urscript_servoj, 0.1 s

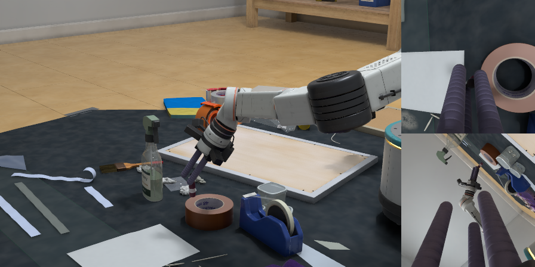R joints 71 59 79 118 11 -21 152, 504 9 229, 17 97 -17, -3 -17 -99, 40. L joints 125 99 38 112 -112 -70 -126, 525 605 138, 43 31 -85, 17 -95 -26, 15. Torso joints 30. Camera -656 1520 753, 74 -60 -31, -63 -78 -1
servoj([1.2387, 1.0249, 1.3713, 2.0556, 0.1999, -0.3652, 2.6613]) # right
rq_move(167) # right
servoj([2.1822, 1.7346, 0.6637, 1.9632, -1.9559, -1.2176, -2.1992]) # left
rq_move(222) # left
set_torso([0.030])

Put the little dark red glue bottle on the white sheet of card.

servoj([1.2378, 1.0236, 1.3715, 2.0535, 0.2004, -0.3675, 2.6609]) # right
servoj([2.1708, 1.7251, 0.6460, 1.8553, -1.9701, -1.1764, -2.1577]) # left
rq_move(255) # left
